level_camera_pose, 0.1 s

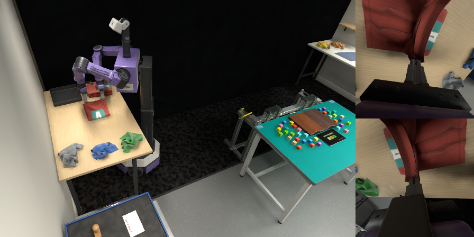R -561 1280 1714, 13 96 -26, -34 29 89, 3. L -694 1280 1648, 14 96 -26, 51 -29 -81, 2. Base. Camera 2219, 5 65 76, 100 -8 0
R360820679513596474466529589003 L327820662514596474551471419002 B500500500

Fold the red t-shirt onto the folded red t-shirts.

R357826684514594470470533589001 L324826668515595471553468421000
